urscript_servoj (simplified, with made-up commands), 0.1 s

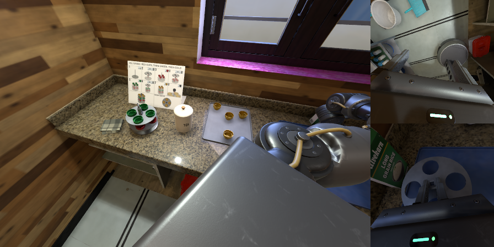R joints 90 128 -110 75 -59 -44 -16, -137 -911 97, -51 -58 -64, -75 66 0, 19. L joints -9 125 8 133 -63 23 144, 338 458 242, 0 0 -100, 0 -100 0, 110. Torso joints 729. Base. Head -43 47. Camera 108 -56 601, 50 -47 -73, -68 -73 0
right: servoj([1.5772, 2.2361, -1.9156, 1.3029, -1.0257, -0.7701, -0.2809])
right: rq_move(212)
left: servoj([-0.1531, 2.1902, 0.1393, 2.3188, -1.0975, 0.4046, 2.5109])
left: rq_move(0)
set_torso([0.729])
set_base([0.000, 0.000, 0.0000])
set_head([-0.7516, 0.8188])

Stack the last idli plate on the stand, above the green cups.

right: servoj([1.5398, 2.2863, -1.8745, 1.5206, -1.0092, -0.8144, -0.3104])
right: rq_move(255)
left: servoj([-0.1560, 2.1908, 0.1406, 2.3180, -1.0964, 0.4043, 2.5113])
set_base([0.000, 0.000, -0.0001])
set_head([-0.7496, 0.8198])
